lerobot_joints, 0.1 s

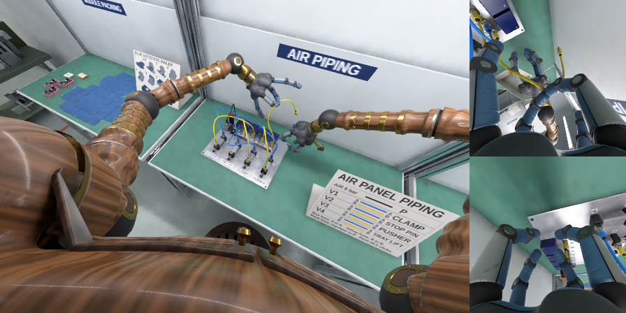R joints 42 93 -124 102 80 -34 -38, 708 -155 118, 22 30 -93, -24 94 25, 49, tips 0 -35 179, 33 0 179, 0 33 179, -34 0 179. L joints 36 69 -82 82 110 -58 -137, 780 -35 308, 2 -81 -58, 99 11 -13, 0, tips 0 8 163, 116 0 177, -1 -10 164, -115 0 177. Torso joints 441. Base. Camera 104 17 868, 49 13 -86, 25 -97 0
{"right_j1.pos": 42.2, "right_j2.pos": 92.8, "right_j3.pos": -124.1, "right_j4.pos": 102.1, "right_j5.pos": 80.1, "right_j6.pos": -34.1, "right_j7.pos": -38.1, "right_grip.pos": 25, "right_thumb_x.pos": 0.0, "right_thumb_y.pos": -35.2, "right_thumb_z.pos": 179.1, "right_index_x.pos": 33.5, "right_index_y.pos": -0.1, "right_index_z.pos": 178.8, "right_middle_x.pos": 0.0, "right_middle_y.pos": 33.4, "right_middle_z.pos": 178.7, "right_ring_x.pos": -33.6, "right_ring_y.pos": 0.1, "right_ring_z.pos": 178.7, "left_j1.pos": 35.8, "left_j2.pos": 68.9, "left_j3.pos": -82.3, "left_j4.pos": 82.1, "left_j5.pos": 110.2, "left_j6.pos": -57.6, "left_j7.pos": -137.1, "left_grip.pos": 0, "left_thumb_x.pos": 0.0, "left_thumb_y.pos": 7.5, "left_thumb_z.pos": 163.2, "left_index_x.pos": 115.9, "left_index_y.pos": 0.1, "left_index_z.pos": 176.8, "left_middle_x.pos": -1.4, "left_middle_y.pos": -9.5, "left_middle_z.pos": 163.7, "left_ring_x.pos": -115.1, "left_ring_y.pos": 0.1, "left_ring_z.pos": 177.3, "t1.pos": 440.8, "forward.pos": 0.0, "left.pos": 0.0, "turn_left.pos": 0.0}

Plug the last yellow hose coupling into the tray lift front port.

{"right_j1.pos": 45.7, "right_j2.pos": 93.6, "right_j3.pos": -124.1, "right_j4.pos": 100.1, "right_j5.pos": 85.4, "right_j6.pos": -34.5, "right_j7.pos": -49.5, "right_grip.pos": 30, "right_thumb_x.pos": 0.0, "right_thumb_y.pos": -39.3, "right_thumb_z.pos": 178.6, "right_index_x.pos": 38.5, "right_index_y.pos": -0.1, "right_index_z.pos": 178.3, "right_middle_x.pos": 0.0, "right_middle_y.pos": 38.3, "right_middle_z.pos": 178.8, "right_ring_x.pos": -39.2, "right_ring_y.pos": 0.1, "right_ring_z.pos": 178.2, "left_j1.pos": 34.6, "left_j2.pos": 68.2, "left_j3.pos": -81.1, "left_j4.pos": 80.3, "left_j5.pos": 111.7, "left_j6.pos": -60.1, "left_j7.pos": -142.5, "left_grip.pos": 0, "left_thumb_x.pos": 0.0, "left_thumb_y.pos": -10.1, "left_thumb_z.pos": 146.6, "left_index_x.pos": 115.6, "left_index_y.pos": 0.1, "left_index_z.pos": 176.9, "left_middle_x.pos": 0.0, "left_middle_y.pos": 17.6, "left_middle_z.pos": 137.6, "left_ring_x.pos": -115.4, "left_ring_y.pos": 0.1, "left_ring_z.pos": 177.5, "t1.pos": 445.1, "forward.pos": 0.1, "left.pos": -0.1, "turn_left.pos": 0.0}
